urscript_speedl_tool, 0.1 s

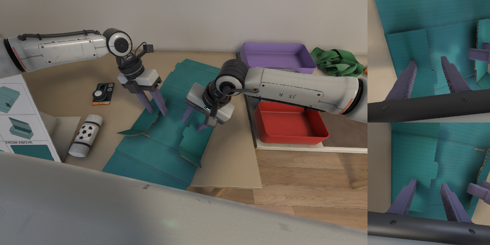R 30 498 311, -29 95 14, -86 -32 40, 54. L -97 496 368, 29 95 -13, 86 -31 -39, 55. Base. Head 12 58. Camera 543, 0 85 53, 100 0 0

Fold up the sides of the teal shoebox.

speedl(in_tool([0.000, 0.000, 0.000, 0.00, 0.00, 0.00]), a=5) # right
rq_move(148) # right
speedl(in_tool([0.000, 0.000, 0.000, 0.00, 0.00, 0.00]), a=5) # left
rq_move(147) # left
set_base([0.000, 0.000, 0.00])
set_head([0.00, 0.00])
